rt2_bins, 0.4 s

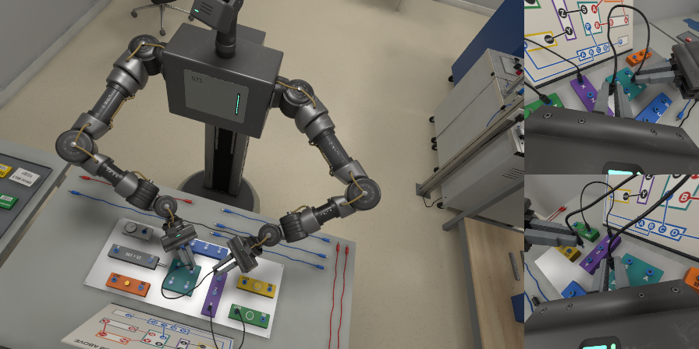R 600 78 932, 60 62 -51, 72 -70 -1, 11. L 599 174 953, 61 -63 -49, -71 -70 1, 12. Base. Camera 885 224 1986, -56 0 -83, -24 96 16

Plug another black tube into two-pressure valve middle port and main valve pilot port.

0 160 128 116 128 129 114 255 157 136 102 127 129 144 255 128 128 128
